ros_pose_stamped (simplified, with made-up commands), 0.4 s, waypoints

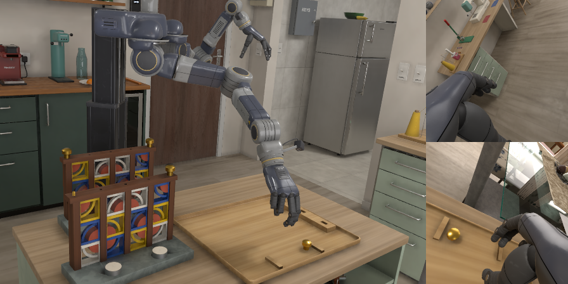R 536 -506 102, 0 0 -100, 48 -88 0, 44, tips 15 17 124, 24 77 126, 6 76 126, -10 41 66, -21 39 59. L 430 384 444, 0 0 -100, -100 0 0, 96, tips 15 12 123, 21 -106 124, 4 -106 125, -13 -107 122, -28 -104 102. Base. Camera 402 -1561 604, -6 96 -28, 99 9 7
right_pose: {position: {x: 0.5357, y: -0.5058, z: 0.1018}, orientation: {x: -0.969, y: -0.248, z: 0.001, w: 0.001}}
right_gripper: {position: 0.0443}
right_thumb: {thumb_x: 0.0150, thumb_y: 0.0172, thumb_z: 0.1242}
right_index: {index_x: 0.0240, index_y: 0.0767, index_z: 0.1256}
right_middle: {middle_x: 0.0057, middle_y: 0.0765, middle_z: 0.1256}
right_ring: {ring_x: -0.0095, ring_y: 0.0406, ring_z: 0.0663}
right_little: {little_x: -0.0210, little_y: 0.0389, little_z: 0.0594}
left_pose: {position: {x: 0.4299, y: 0.3836, z: 0.4441}, orientation: {x: 0.707, y: -0.707, z: 0.000, w: 0.003}}
left_gripper: {position: 0.0960}
left_thumb: {thumb_x: 0.0151, thumb_y: 0.0120, thumb_z: 0.1231}
left_index: {index_x: 0.0211, index_y: -0.1057, index_z: 0.1242}
left_middle: {middle_x: 0.0040, middle_y: -0.1062, middle_z: 0.1253}
left_ring: {ring_x: -0.0125, ring_y: -0.1069, ring_z: 0.1215}
left_little: {little_x: -0.0281, little_y: -0.1044, little_z: 0.1022}
base: {forward: 0.0000, left: 0.0000, turn_left: 0.000}

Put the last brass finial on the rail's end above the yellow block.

right_pose: {position: {x: 0.6125, y: -0.4959, z: 0.0599}, orientation: {x: -0.963, y: -0.269, z: -0.003, w: -0.001}}
right_gripper: {position: 0.0442}
right_thumb: {thumb_x: 0.0152, thumb_y: 0.0173, thumb_z: 0.1242}
right_index: {index_x: 0.0240, index_y: 0.0765, index_z: 0.1256}
right_middle: {middle_x: 0.0056, middle_y: 0.0764, middle_z: 0.1255}
right_ring: {ring_x: -0.0096, ring_y: 0.0406, ring_z: 0.0665}
right_little: {little_x: -0.0214, little_y: 0.0395, little_z: 0.0590}
left_pose: {position: {x: 0.4300, y: 0.3835, z: 0.4442}, orientation: {x: 0.707, y: -0.707, z: 0.000, w: 0.002}}
left_thumb: {thumb_x: 0.0150, thumb_y: 0.0120, thumb_z: 0.1231}
base: {forward: 0.0001, left: 0.0000, turn_left: 0.000}
